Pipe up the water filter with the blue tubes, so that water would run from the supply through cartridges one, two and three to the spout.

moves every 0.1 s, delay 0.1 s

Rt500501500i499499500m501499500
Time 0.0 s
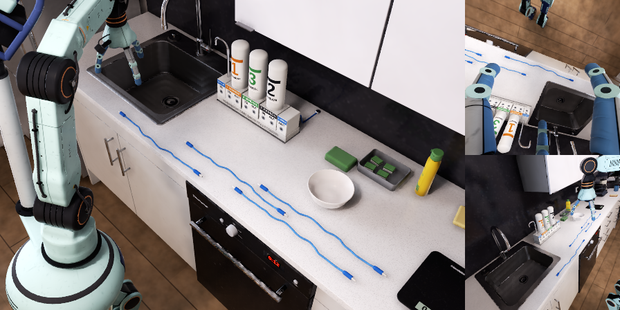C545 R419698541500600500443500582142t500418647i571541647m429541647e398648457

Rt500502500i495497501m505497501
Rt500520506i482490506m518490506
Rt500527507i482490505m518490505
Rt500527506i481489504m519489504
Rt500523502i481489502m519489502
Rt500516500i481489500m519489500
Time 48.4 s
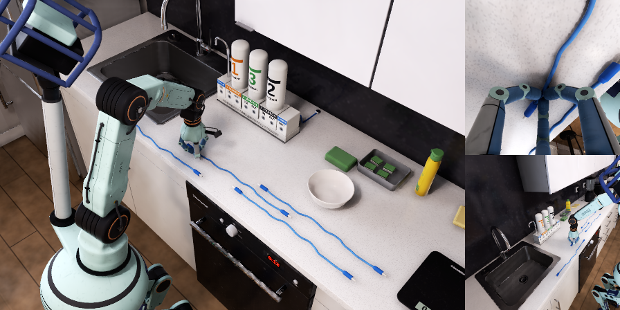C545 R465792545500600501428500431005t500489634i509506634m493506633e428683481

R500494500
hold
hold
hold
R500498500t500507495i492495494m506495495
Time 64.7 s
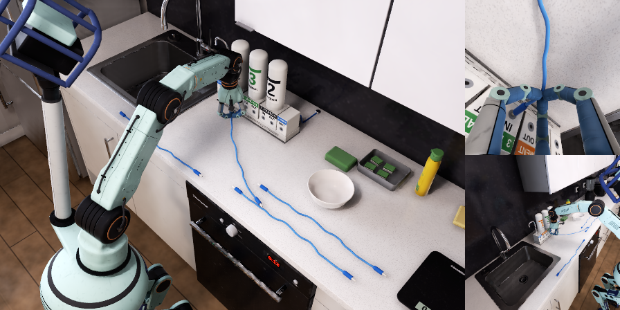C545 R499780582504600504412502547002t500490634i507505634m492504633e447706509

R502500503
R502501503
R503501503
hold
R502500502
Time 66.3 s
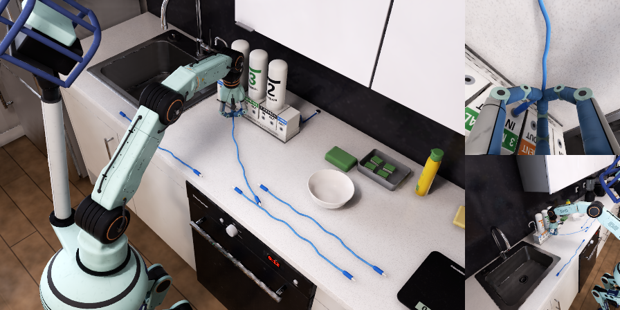C545 R500781583504600504412502547002t500491634i507505634m493504634e448708510

R504500503m515491487
hold
R504500503
R504499504
Ri485490487
R504500504
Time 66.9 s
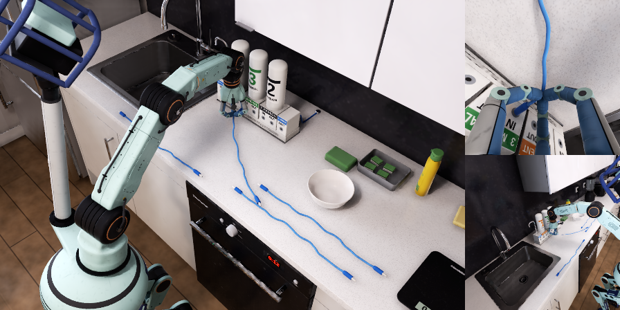C545 R501780584504600504412502547002t500491634i507505634m493505634e449709511

hold
R503500502
hold
hold
R502500501
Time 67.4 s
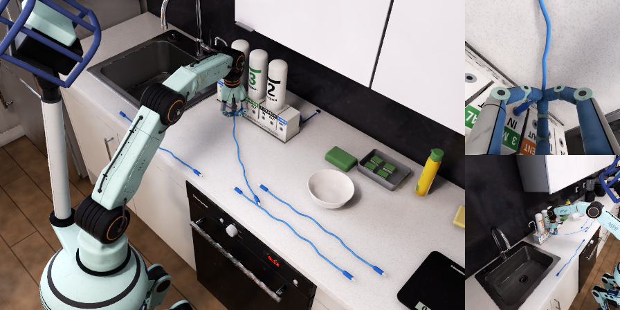C545 R501781584504600504412502547002t500491634i507505634m493505634e449710511

R501500500
R500500500
R499500500t500512491
R499499499
R499499499
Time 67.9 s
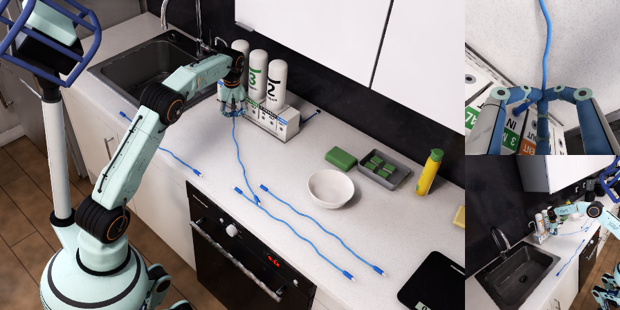C545 R501781583504600504412502547002t500491634i507505634m493505634e448708510

R499500499
R499501499
R499500499
hold
hold
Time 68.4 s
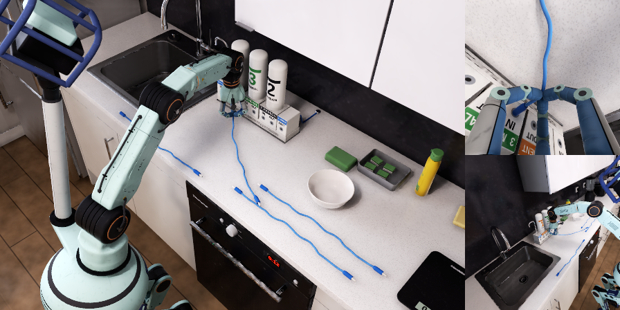C545 R500781583505600504412502547002t500491634i507505634m493504634e448708510

R499500499
hold
R500500500t500507494i490493491m509494491
R501499500t500497497i501500496m499500496
Rt500491498i509504498m492505498
R500500500t500490499i510505499m490506499
R500500501m491505502
Rt500497500m496502501
